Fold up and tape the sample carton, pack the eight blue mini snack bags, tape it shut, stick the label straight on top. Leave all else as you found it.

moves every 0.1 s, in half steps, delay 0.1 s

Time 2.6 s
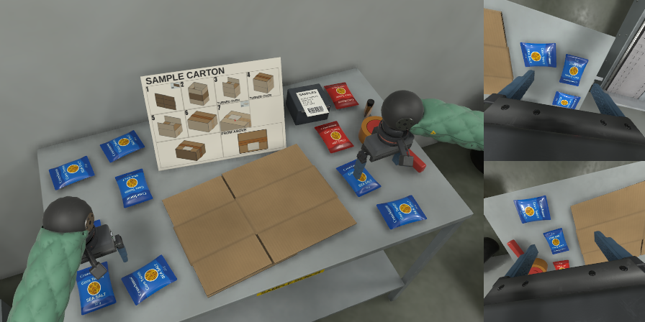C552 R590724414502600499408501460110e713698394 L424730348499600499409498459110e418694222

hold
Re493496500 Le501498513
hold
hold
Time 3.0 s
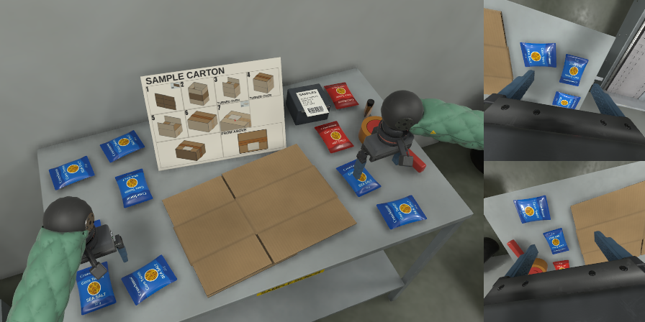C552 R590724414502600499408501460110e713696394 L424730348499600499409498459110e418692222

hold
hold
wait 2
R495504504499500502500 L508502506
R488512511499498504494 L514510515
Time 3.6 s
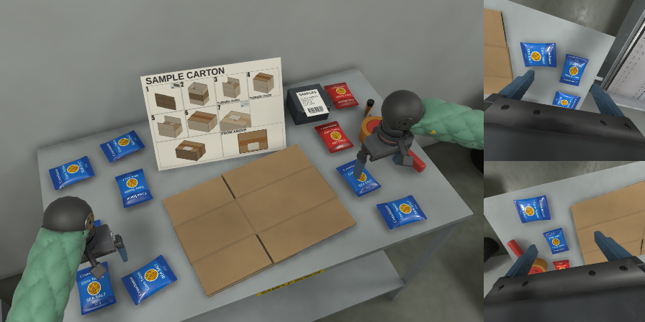C552 R590724414501600499408501460110e713696394 L424730348499600499409498459110e418693223

R479522520498498506500 L521520526500498500500
R471530528497498508487 L526524537
R460540538495498511500 L532532546500496500500
R451548544495496511494 L536538554502496501500
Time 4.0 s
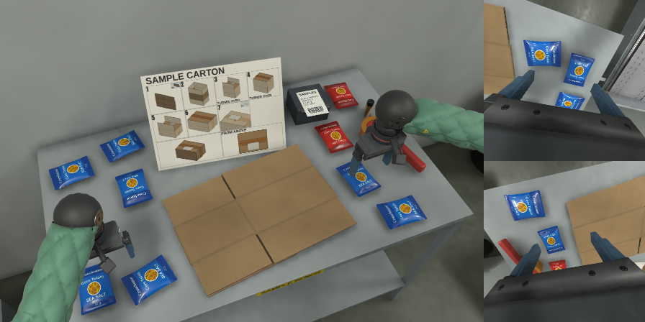C552 R584729419497600497409496459097e708700395 L429735355499600499409498458110e419697230

R450550548497496512500 L538544558502496501500
R448548547495496514493 L538544558500496500500
R448550547495496514500 L541546557500496500500
R448550544495496514494 L541546557502496501500
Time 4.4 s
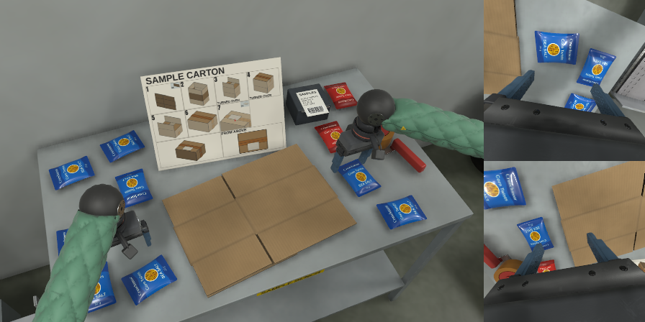C552 R573740429489599492411487456084e700706396 L436745367499600498411499455110e422704242

R449550543495496514500 L540550554502496501500
R455554542497496512497 L538552550502496501500e522532566
R465562534498498511500 L531556540
R476568525497498508500 L525562531500498500500
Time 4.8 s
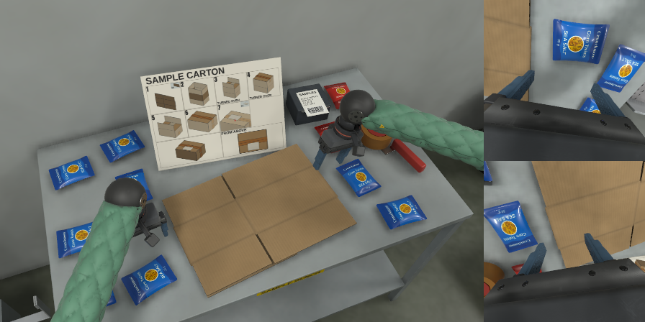C552 R563752438481597488414478454075e691713396 L443757378499600499412498452110e426710252

R487564513 L518560517
R495560504 L508556506
R500544500 L506540499502500501500
R501532496 L504526498
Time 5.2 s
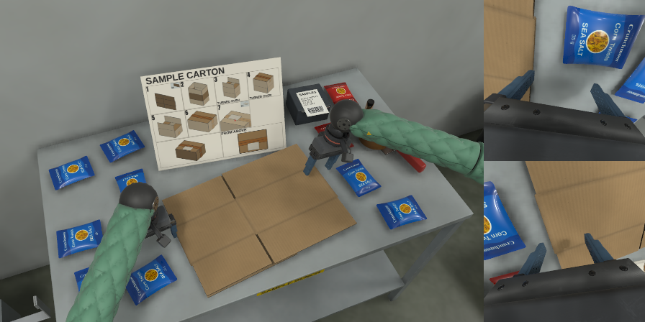C552 R560765441479597487415475454075e689718395 L446769381499600498412498452110e428715255

R502516497 L504512498
L501504498
hold
hold
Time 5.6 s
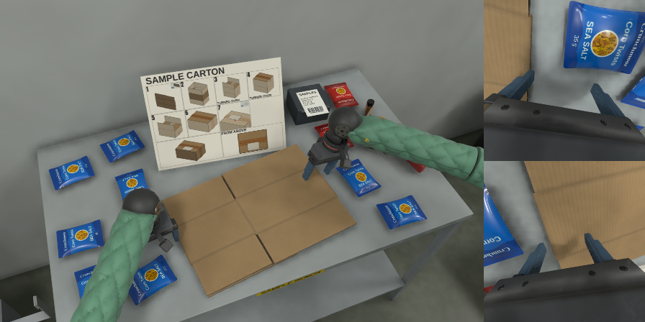C552 R560769440479597487415475454075e689719394 L446772381499600499412498452110e428716254

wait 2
L503494499
R504494498 L504492498
L504492498
hold
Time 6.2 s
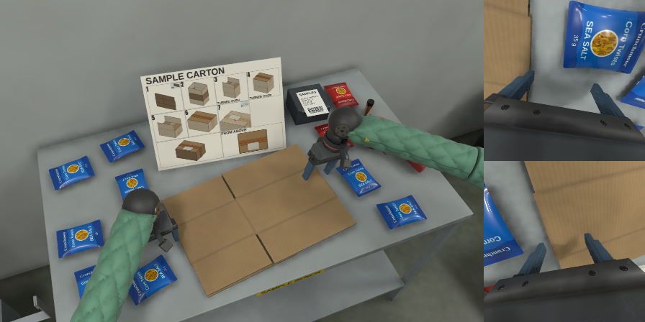C552 R560768440479597487415475454075e690719394 L446772381499600499412498452110e428716254

hold
L503496499
hold
R501498498
R501500498 L501498498
L501502498
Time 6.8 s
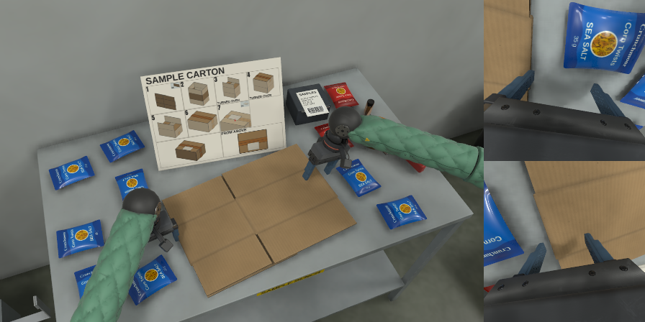C552 R560768440479597487415475454075e689719394 L446772381499600499412498452110e428716254

R501502498 L501504498
R501504498 L501504498
R501506498 L501504498
R501504498 L504504498
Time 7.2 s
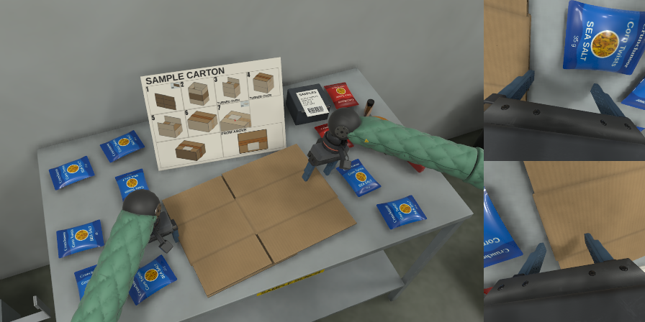C552 R560770440479597487415475454075e689719394 L446773381499600499412498452110e428717254

R501504498 L504504498
R500504500 L504504498
R500506500 L503504499
R501506498 L503504499
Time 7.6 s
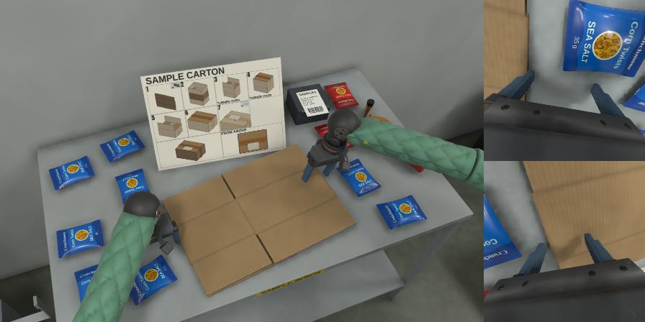C552 R560771440479597487415475454075e689720394 L446775381499600499412498452110e429718254

R503504499 L501504498
R503502499 L502502497
R501496498 L501496498
R501494498
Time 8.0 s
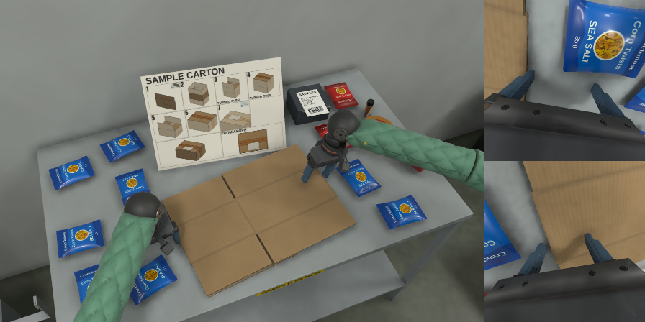C552 R560772440479597487415475454075e689720394 L446776381498600499412498452110e429718254

hold
L504496498
hold
hold
R501498498
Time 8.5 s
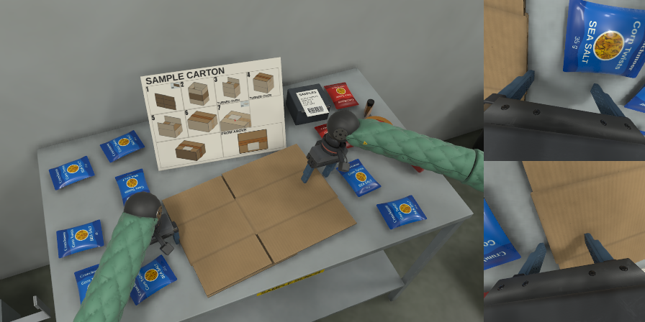C552 R560772440479597487415475454075e689720394 L446776381499600499412498452110e429718254

R499502497
R498504496 L501498498
hold
R498498499
R497496498
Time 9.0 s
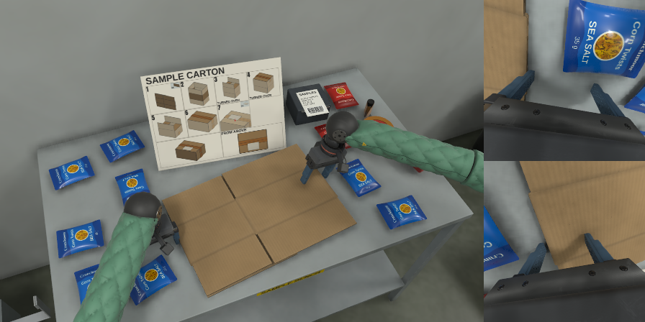C552 R559773440479597487415475454075e688721394 L446776381499600499412498452110e429718254

hold
R499496497
R499496497
hold
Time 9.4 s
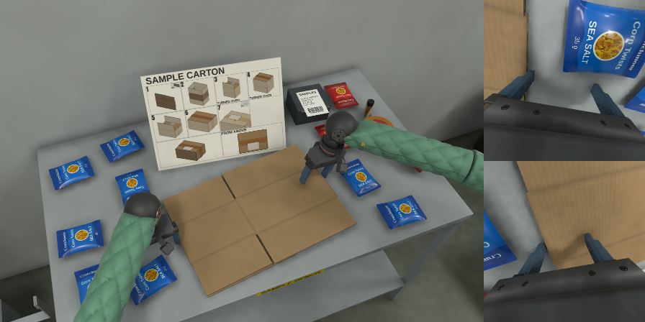C552 R558773440479597487415475454075e687721394 L446776381499600499412498452110e429718254

R499498497
R499498497
R498498496
hold
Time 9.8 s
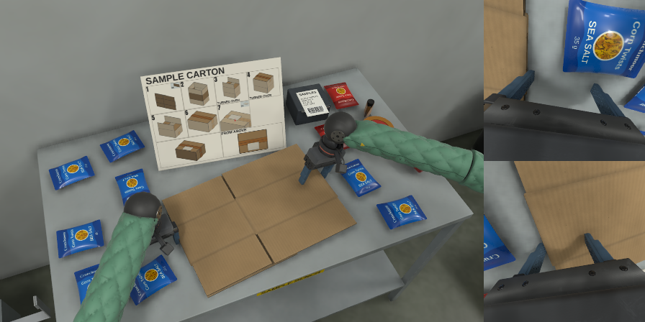C552 R557773439479597487415475454075e687721394 L446776381499600499412498452110e429718254

R499496497
R499496497
R498498496
R498498496
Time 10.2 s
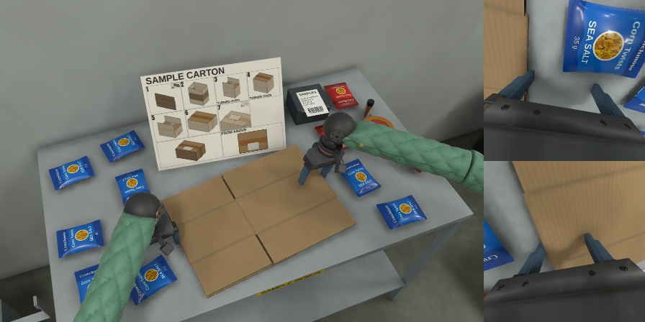C552 R557773439479597487415475454075e687721394 L446776381499600499412498452110e429718254

R498498496
hold
R499498497
R498498496
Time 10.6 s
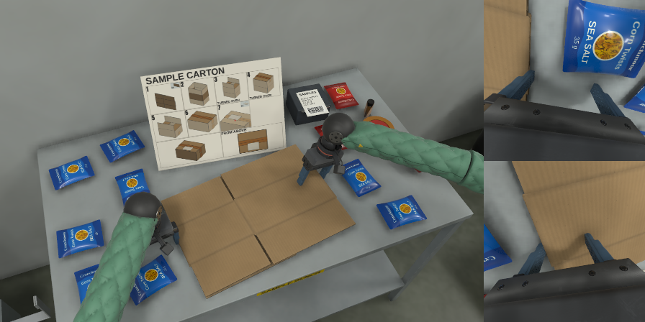C552 R556773438479597487415475454075e686721394 L446776381499600499412498452110e429718254

hold
R498496496
R496496495
hold
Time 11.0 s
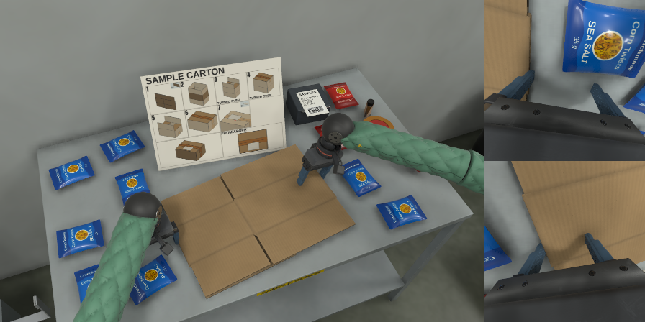C552 R556773438479597487414476454076e686721394 L446776381499600499412498452110e429718254

R496496495
L504498501
R497496498501500503500
hold
R498496496
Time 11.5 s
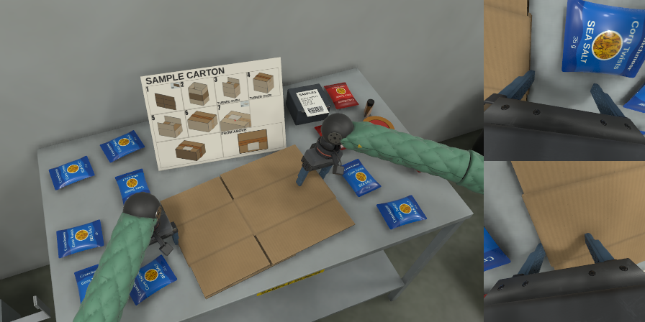C552 R556773438479597488414476454076e686721394 L446776380499600499412498452109e429718254

hold
R498492496
R497486498
R497484498
R498484496
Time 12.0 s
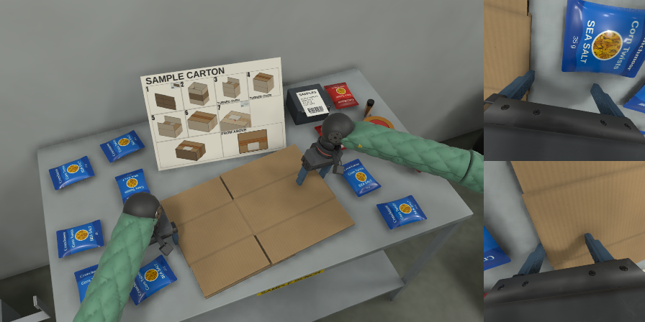C552 R556771438479597488414476454076e686720395 L446776380499600499412498452109e429718254

R496484495
R496482495
R496482495
R496484495
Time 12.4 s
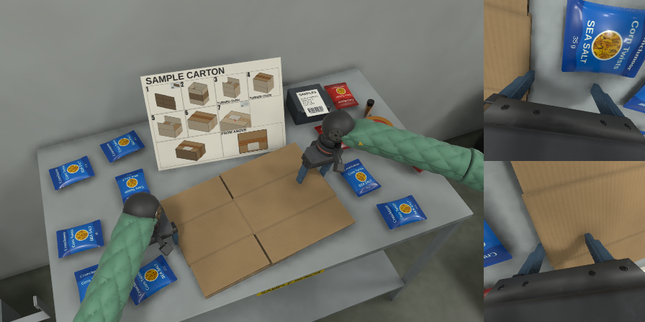C552 R555769438479597488414476454076e686719395 L446776380499600499412498452109e429718254

R496484495
R497484493
R496484492
R495486494
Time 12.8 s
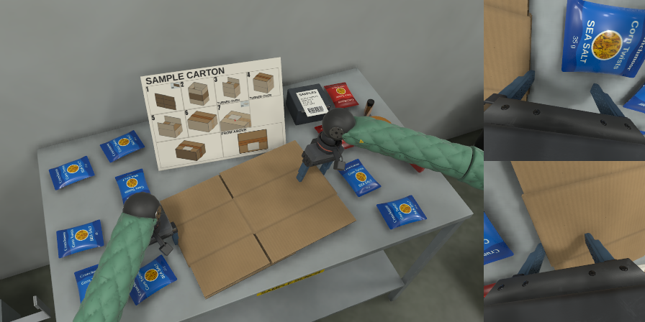C552 R555766438479597488414476454076e686718395 L446776380499600499412498452109e429718254

R495486494
R495486494
R495484494
R495484494
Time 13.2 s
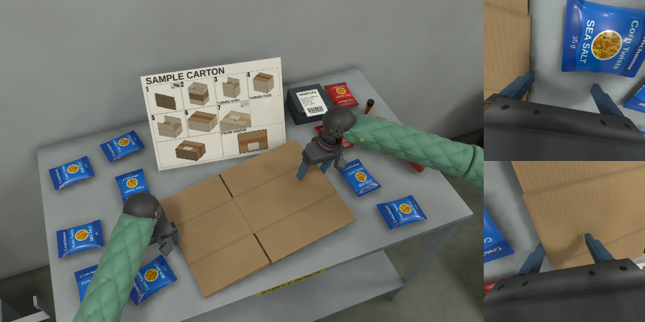C552 R555764438479597488414476454076e686717396 L446776380499600499412498452109e428718254

R493482493
R492484494
R492484494
R492486494
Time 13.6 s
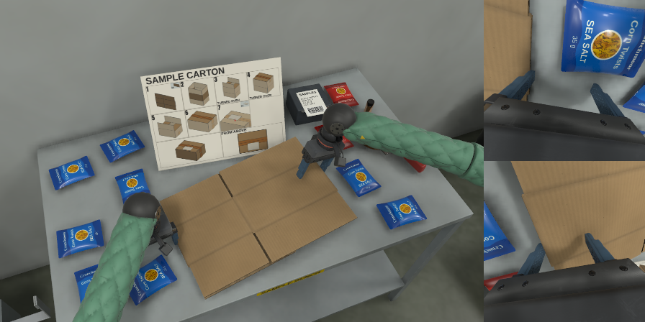C552 R555761438479597488414476454077e685716396 L446776380498600499412498452109e428718254

R492486494
R491486492
R491486492
R490486490
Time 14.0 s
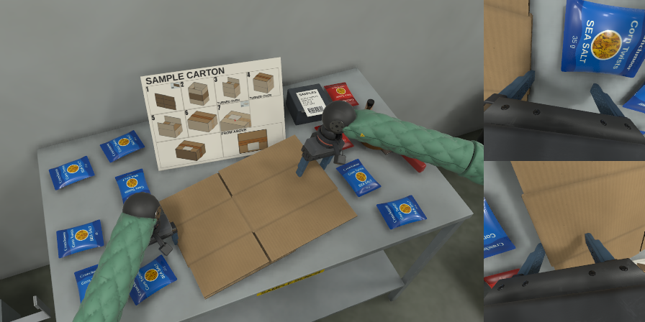C552 R554759437480597488414477454077e685715397 L446776380498600499412498452108e428718254

R488488492
hold
hold
hold
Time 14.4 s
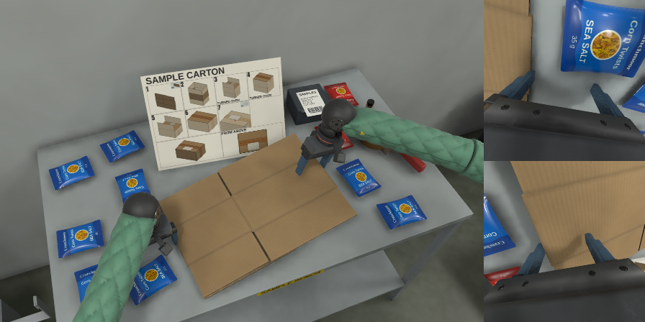C552 R554757437480597489414477454077e684715397 L445776380498600499412498452108e428718254

R493496493
R491492492
R490488490
R491486489
R489486488
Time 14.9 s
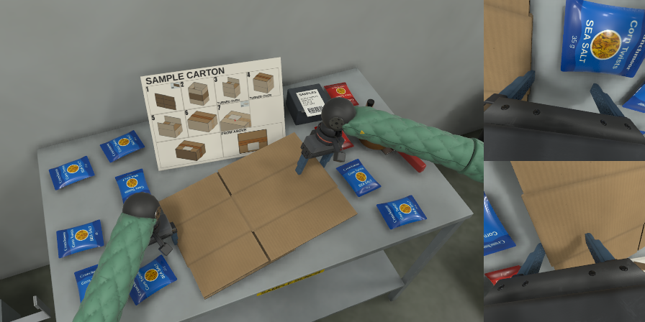C552 R553756437480597489414477454077e684714397 L445776380498600499412498452108e428718254

R488488489
R488488489
R488488489
R486486488
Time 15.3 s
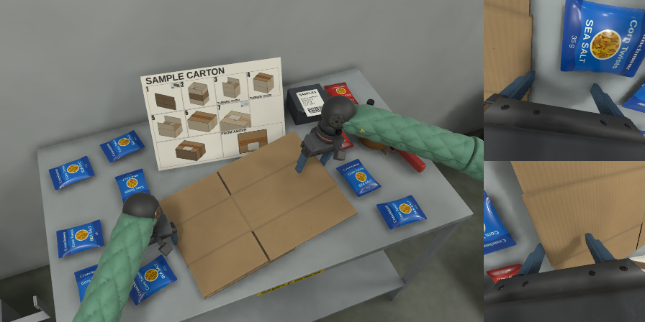C552 R553754437480597489414477454077e684713398 L445776380498600499412498452108e428718254

R485488487
R485490487
R485490487497498505507
R483490486
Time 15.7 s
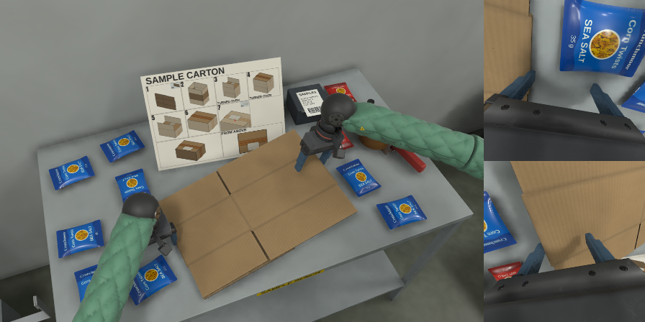C552 R552751437481597489414478454078e683712398 L445776380498600498412498452107e428717254

R483490486
R481490485
R481490485
R481490485
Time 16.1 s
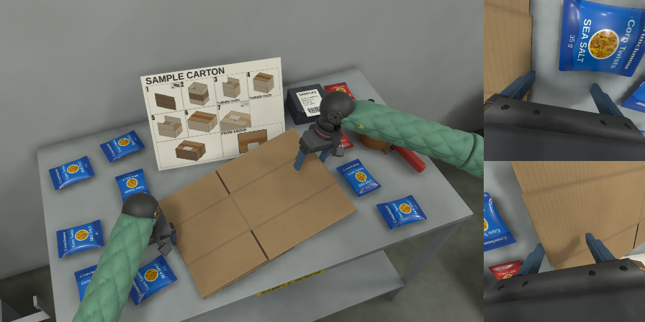C552 R551749436481598489414478454079e682711399 L445776380498600498413497452107e428717254

R481492485
R481492485497500508500
R480492484
R480492484
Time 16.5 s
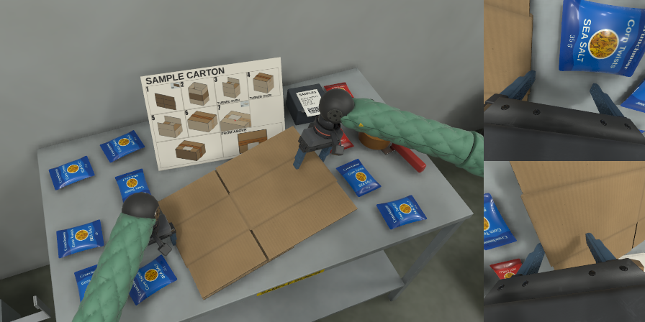C552 R551747436481598489414479455080e681710399 L445775380498600498412497452107e428717254

R477492484
R477492484
R475492483
R476494481 L515500506
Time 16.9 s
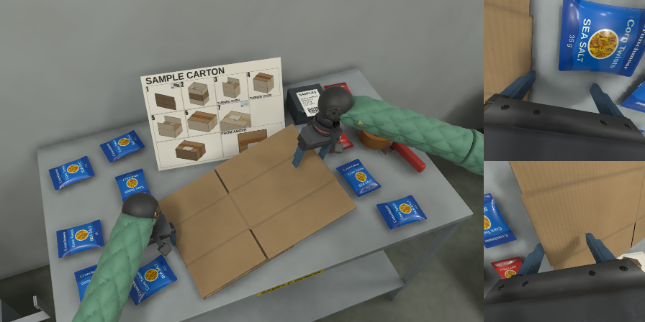C552 R550745436482598490413479454080e680709400 L445775380498600498413497452106e428717254

R475494480
R475494480
R478494483
R491490492
